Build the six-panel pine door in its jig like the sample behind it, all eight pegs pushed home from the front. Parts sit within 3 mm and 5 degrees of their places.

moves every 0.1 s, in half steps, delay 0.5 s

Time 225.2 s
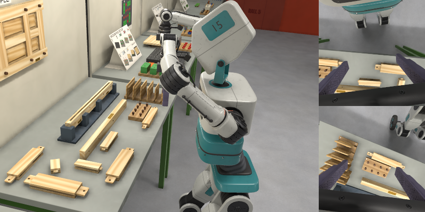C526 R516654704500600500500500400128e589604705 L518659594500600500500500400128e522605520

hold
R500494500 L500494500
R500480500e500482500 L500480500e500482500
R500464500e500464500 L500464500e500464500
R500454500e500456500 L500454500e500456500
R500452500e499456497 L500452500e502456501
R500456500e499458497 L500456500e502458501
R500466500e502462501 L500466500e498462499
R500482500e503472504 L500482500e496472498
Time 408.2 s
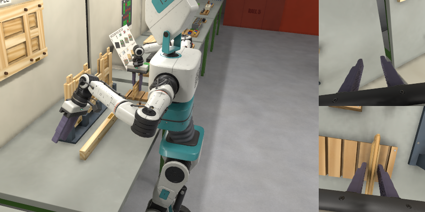C526 R478720753500600500403500524022e551640766 L413681532455588482469466411047e499635496

R500444500
R500434500
R498426499
R500422500
R500428500
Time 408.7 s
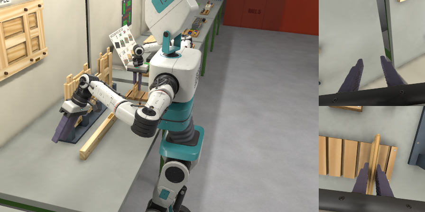C526 R478719753500600500403500524017e552640766 L413681532456588482469466411047e499635496

R500442500
R500466500
hold
hold
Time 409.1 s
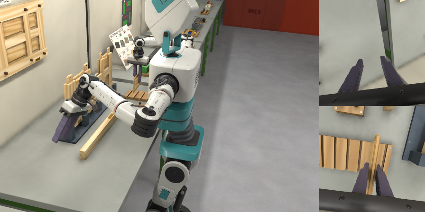C526 R478705753499600500403499524017e553639766 L413681532455588482469466411047e499635496

hold
R486468484501500503500
R471436466
R459422453502498505500
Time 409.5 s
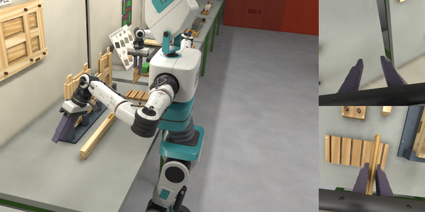C526 R479692753500600500403500524017e552637766 L413681532455588482469466411047e499635496

R454422446501500507500
R452424441501500507500
R452426438501500507500
R448430436502500508500e436448484
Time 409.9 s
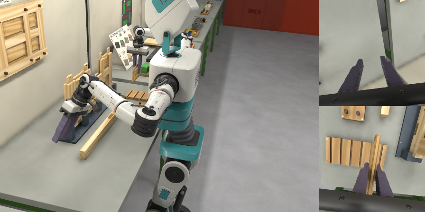C526 R475685750498600501403498524017e548635766 L413681532455588482469466411047e499635496

R446432435502500508500
R445434434501500507500
R444438431501500507500
R439440431502500508500
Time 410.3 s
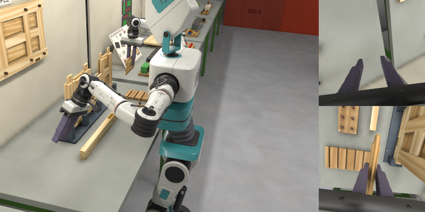C526 R466670739494600502403493524017e538629766 L413681532455588482469466411047e499635496

R440442429502500510500e439450456
R438446428502498510500e450440449
R436448429502498510500e452442442
R431454429502500510500e447456438
